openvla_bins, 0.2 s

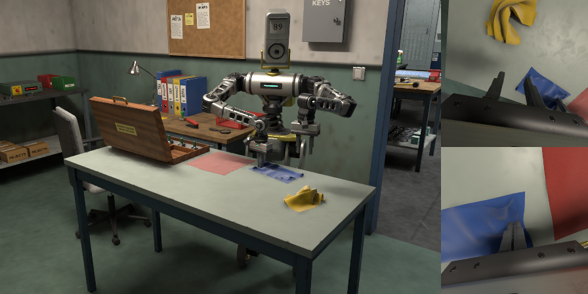R 198 89 1910, 1 95 30, -68 -21 70, 2. L 351 15 1617, 2 95 30, -88 -13 45, 40. Base. Camera 680, -1 -95 -30

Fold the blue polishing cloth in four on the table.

128 123 125 128 128 128 5 128 128 128 128 128 128 93 128 128 128
